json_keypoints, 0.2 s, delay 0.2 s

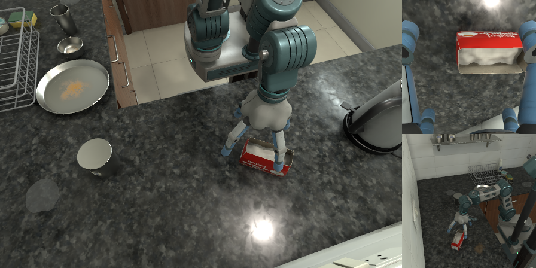R 121 560 976, 1 12 -99, -16 98 12, 160, tips 0 -94 157, 93 0 157, 0 93 158, -94 0 157. Camera 344 777 1496, -14 -45 -88, -96 29 1
{"arm": {"points": [119.1, 545.4, 1095.3, 134.9, 471.2, 965.7, 106.2, 648.1, 986.5], "thumb": [0.0, -93.6, 157.2], "index": [93.4, 0.0, 157.3], "middle": [0.0, 93.0, 157.6], "ring": [-93.7, 0.0, 157.2]}}

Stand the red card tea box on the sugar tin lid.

{"arm": {"points": [89.3, 557.1, 1094.8, 103.3, 483.5, 964.7, 77.3, 660.6, 986.7], "thumb": [0.0, -93.8, 156.9], "index": [92.7, 0.0, 157.9], "middle": [0.0, 93.8, 157.3], "ring": [-93.0, 0.0, 157.2]}}
